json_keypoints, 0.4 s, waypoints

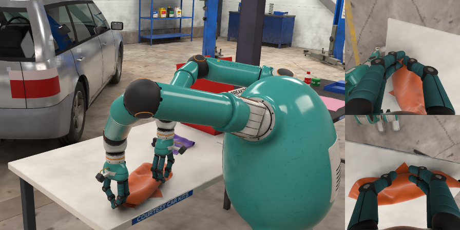R 321 156 80, 0 2 -100, 4 100 2, 24, tips 0 -21 145, 12 20 146, -12 20 147. L 391 347 48, 0 0 -100, 99 -12 0, 0, tips 0 7 145, 12 -2 147, -12 -4 147. Base. Camera -278 1293 717, 43 -85 -30, -89 -46 4
{"right": {"points": [320.6, 154.3, 199.7, 320.1, 134.2, 79.4, 321.7, 178.1, 80.0], "thumb": [0.0, -20.7, 145.0], "index": [11.5, 20.3, 146.4], "middle": [-11.5, 20.1, 146.7]}, "left": {"points": [390.6, 347.5, 168.3, 400.5, 346.1, 48.3, 380.6, 348.6, 48.3], "thumb": [0.0, 6.8, 145.0], "index": [11.5, -2.3, 146.8], "middle": [-11.5, -3.6, 147.5]}, "base": [0.0, 0.0, 0.000]}

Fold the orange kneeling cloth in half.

{"right": {"points": [320.3, 157.4, 151.5, 319.5, 137.7, 31.1, 321.8, 180.9, 31.8], "thumb": [0.0, -20.7, 146.0], "index": [11.5, 20.4, 146.3], "middle": [-11.5, 20.4, 146.6]}, "left": {"points": [390.6, 347.4, 168.5, 400.6, 346.1, 48.5, 380.7, 348.6, 48.5], "thumb": [0.0, -21.4, 127.1], "index": [11.5, 20.7, 133.5], "middle": [-11.5, 21.8, 132.8]}, "base": [0.1, 0.0, 0.000]}
